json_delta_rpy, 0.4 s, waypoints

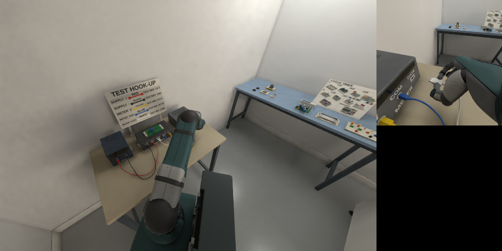R 49 -748 85, 47 -41 -79, -70 -71 -5, 4, tips 20 33 107, 20 58 108, 6 45 63. Base. Head -78 43. Camera -43 91 850, 15 -72 -68, -98 -20 0

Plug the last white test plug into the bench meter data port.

{"arm": {"position": {"x": 30.6, "y": -52.3, "z": -37.1}, "rotation": {"roll": 2.2, "pitch": 0.6, "yaw": 2.8}, "grip": 0.00, "thumb": {"thumb_x": 1.5, "thumb_y": 15.2, "thumb_z": -8.2}, "index": {"index_x": 1.1, "index_y": -13.6, "index_z": -8.5}, "middle": {"middle_x": 0.0, "middle_y": 0.0, "middle_z": -0.1}}, "base": {"forward": 0.1, "left": 0.0, "turn_left": 0.0}}
